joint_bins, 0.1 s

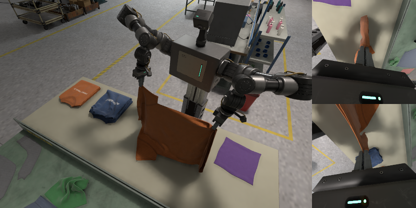R joints 136 22 -114 118 -69 30 -82, 457 -169 1336, 8 -5 -99, 99 -7 9, 3. L joints 137 57 -120 128 -75 23 67, 424 347 1295, 10 -12 -99, 99 -4 10, 2. Torso joints 937. Base. Camera 1042 433 2016, -54 -44 -72, -64 77 2

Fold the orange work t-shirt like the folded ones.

127 128 126 124 127 128 125 10 126 125 128 123 129 128 125 4 128 124 128 129
